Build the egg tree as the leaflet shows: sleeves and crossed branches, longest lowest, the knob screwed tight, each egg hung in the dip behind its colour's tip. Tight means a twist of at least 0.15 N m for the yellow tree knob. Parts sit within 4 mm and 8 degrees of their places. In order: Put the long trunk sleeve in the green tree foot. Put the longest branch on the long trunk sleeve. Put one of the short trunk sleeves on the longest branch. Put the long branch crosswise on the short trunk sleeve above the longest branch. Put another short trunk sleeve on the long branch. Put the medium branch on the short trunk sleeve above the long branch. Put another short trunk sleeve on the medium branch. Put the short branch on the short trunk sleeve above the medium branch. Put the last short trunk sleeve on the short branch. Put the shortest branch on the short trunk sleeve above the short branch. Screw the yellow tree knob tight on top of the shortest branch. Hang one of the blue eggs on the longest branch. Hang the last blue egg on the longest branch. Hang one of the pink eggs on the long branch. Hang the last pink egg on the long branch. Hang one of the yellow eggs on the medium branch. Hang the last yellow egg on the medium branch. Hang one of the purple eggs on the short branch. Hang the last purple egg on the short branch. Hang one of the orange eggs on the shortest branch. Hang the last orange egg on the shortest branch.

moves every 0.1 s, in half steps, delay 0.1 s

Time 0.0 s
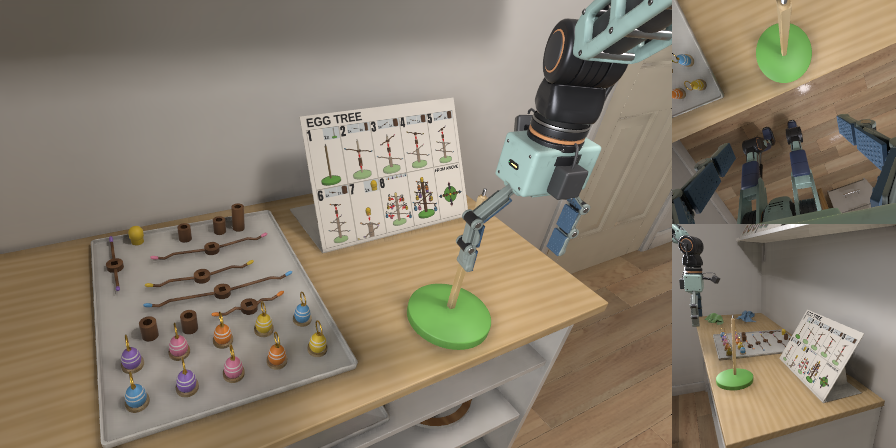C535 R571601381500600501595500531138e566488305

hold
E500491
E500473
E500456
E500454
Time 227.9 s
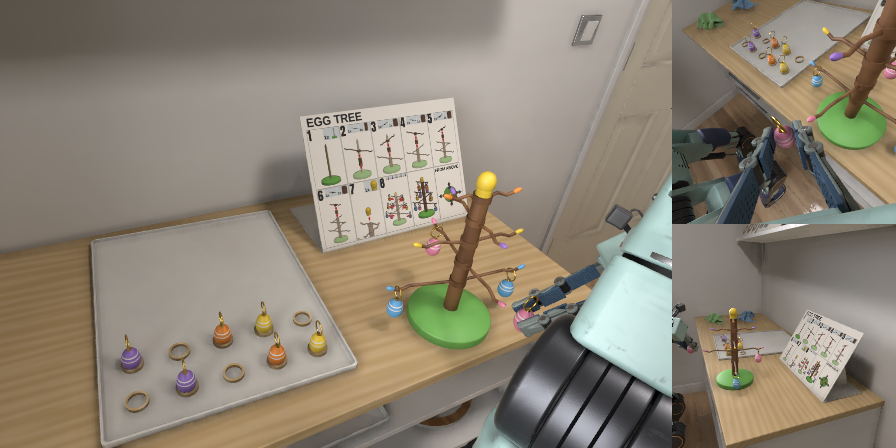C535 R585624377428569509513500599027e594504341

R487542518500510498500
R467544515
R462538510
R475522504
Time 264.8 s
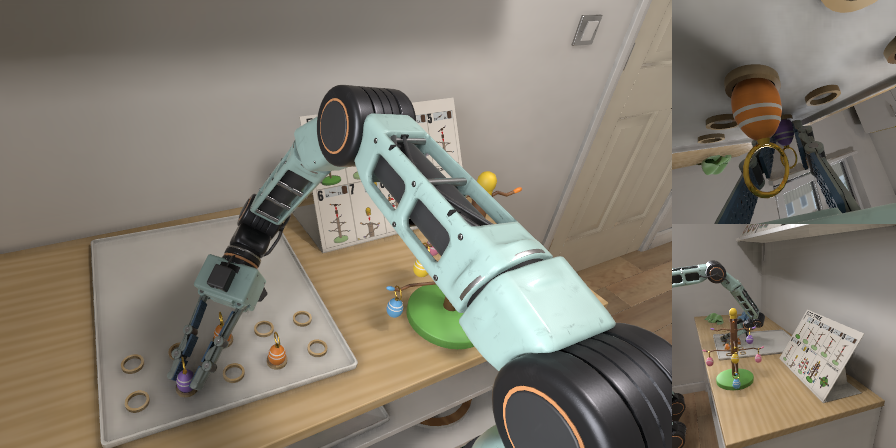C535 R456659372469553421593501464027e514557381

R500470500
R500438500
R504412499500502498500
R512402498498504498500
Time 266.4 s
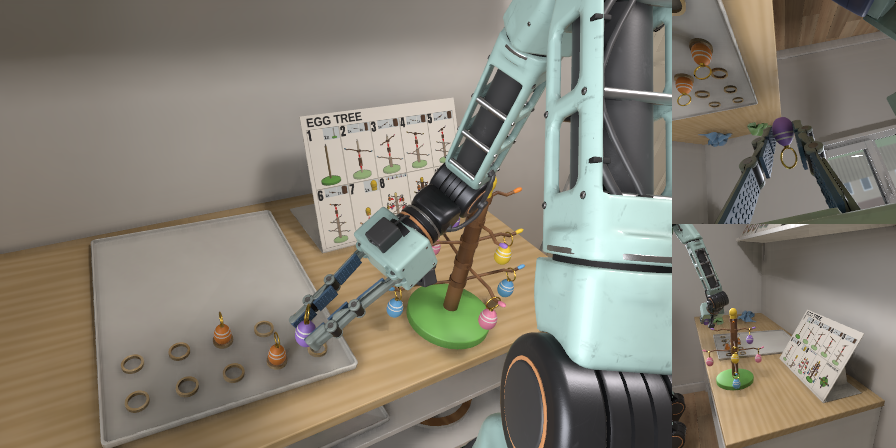C535 R506619362429553454554500416027e556503357

R600478491500534500500
R597482499498534500500
R596484506498534500500
R595486512498534500500
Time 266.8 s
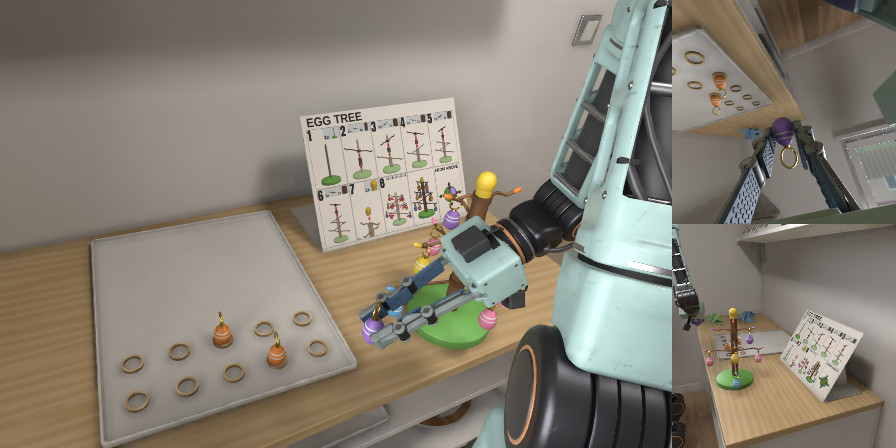C535 R528614360418553476529501404027e567497346

R592490522498534500500
R590492532498536500500
R589496542498536500500
R584498549500536500500
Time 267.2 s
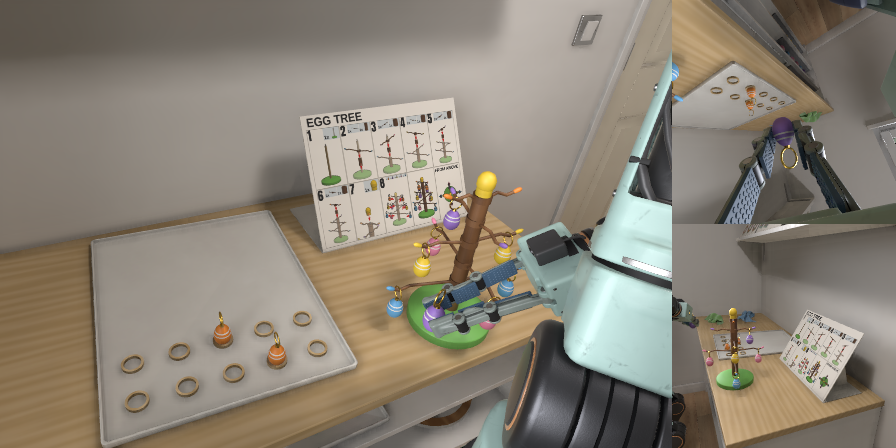C535 R548611363415553499502500400027e575496341

R580502557500536498500
R577504564500536498500
R576508572500538500500
R568510573500536500500
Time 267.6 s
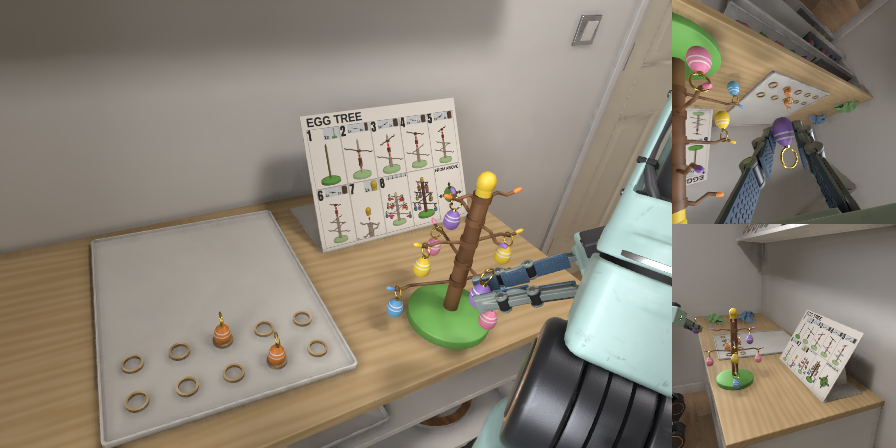C535 R564611373417553518478500402027e582499342

R555508563500530498500
R541506549500522498500
R522504528
R507502509502504500500
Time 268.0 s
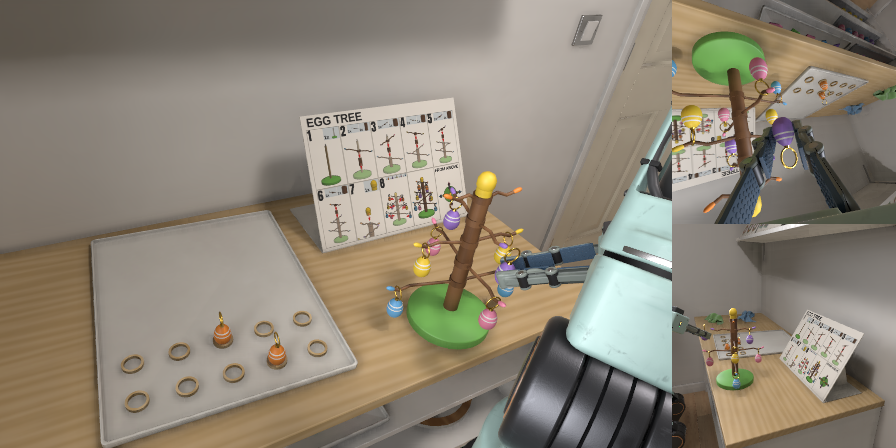C535 R578612388424553538455500411027e586502345

hold
R498500500500502500500
R500500500
R498500502
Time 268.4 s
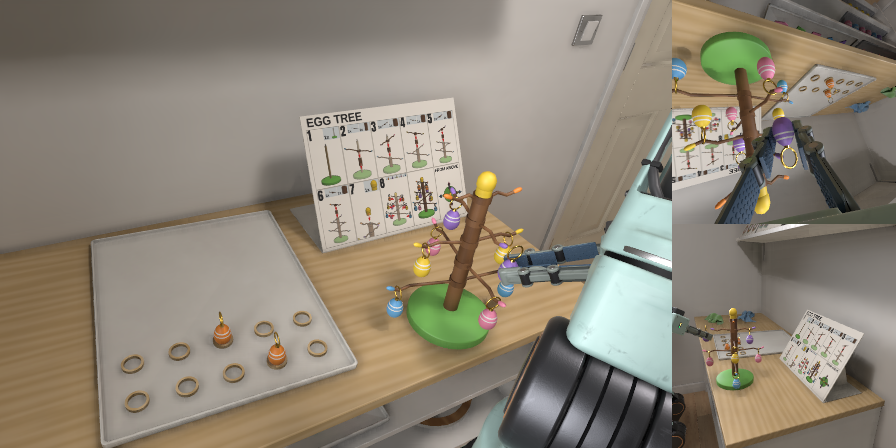C535 R579613390425553540453500412027e587502345

R492506515
R485512530500502500500
R486514538
R488514537
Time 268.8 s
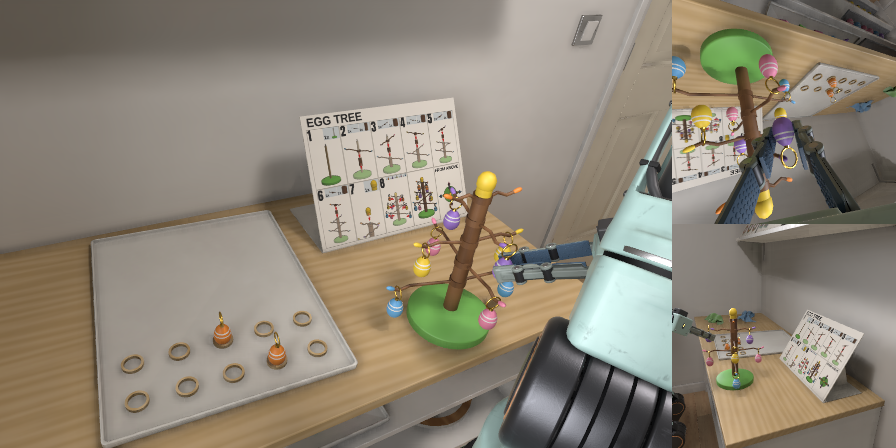C535 R578614392425553540452500412027e586503347

R492516529
R493514519
R497508510
hold
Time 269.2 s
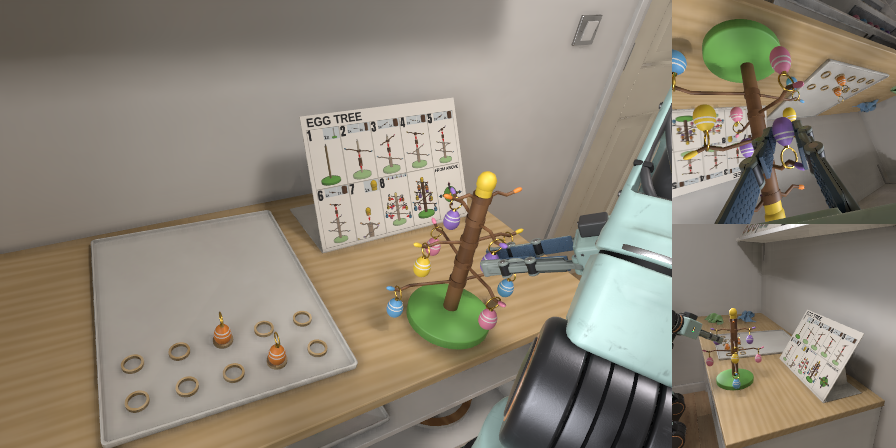C535 R576617399425553541452500412027e586506350

hold
R500500500500500500516
R502500500
R502500498
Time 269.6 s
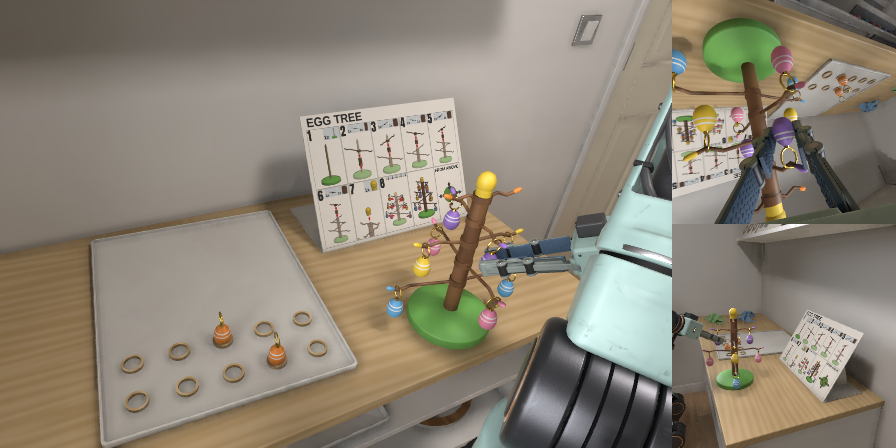C535 R576617400426553541452500412028e587506351

hold
hold
R500498500
R504496499
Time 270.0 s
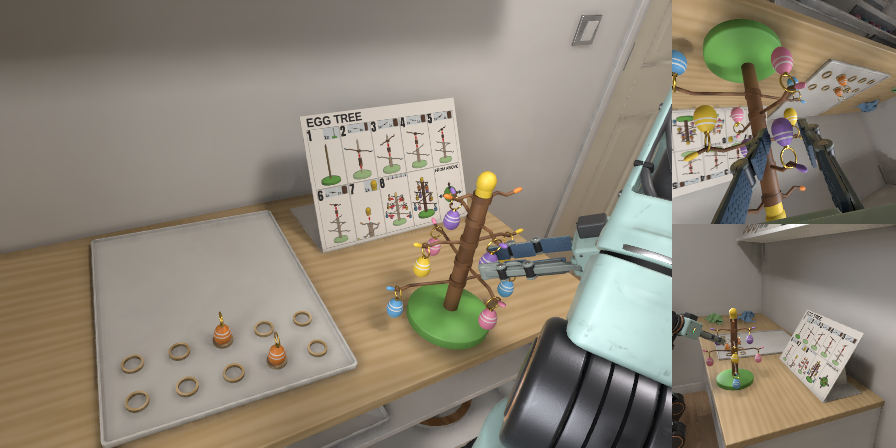C535 R576617399426553541452500412043e587506351

R520488491
R533476481
R544462474500498498500
R543452472498496498500
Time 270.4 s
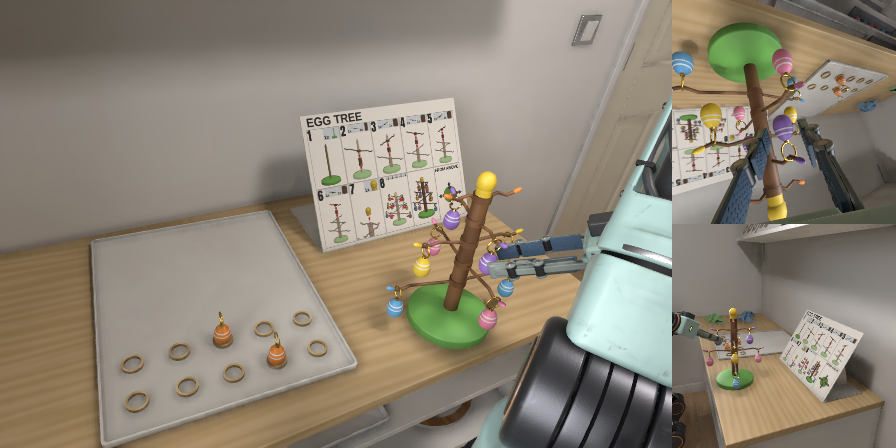C535 R580615397426553541452500412043e587505349

R515446478495494493500
R480444485494490487500
R444440494493484481500
R422438496489480478500
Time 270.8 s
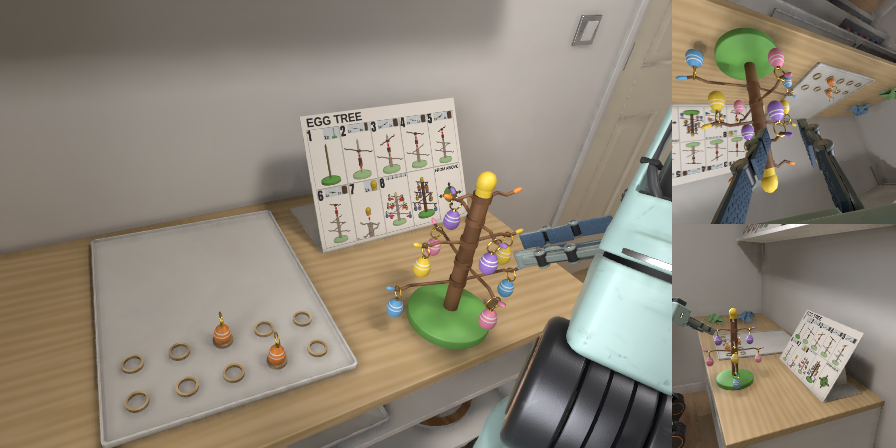C535 R583603393427558536456501410043e581498341

R407448498490478474500
R399464497490476472500
R397484497492476472500
R395502498492476472500
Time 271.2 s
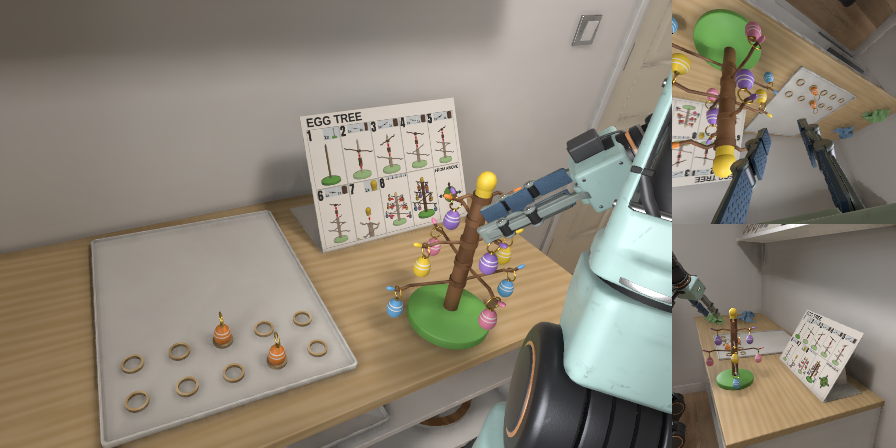C535 R564592392435574520470500404043e564488325

R395520498494478471500
R399536499496480473500
R401548497498480475500
R403554498500480476500
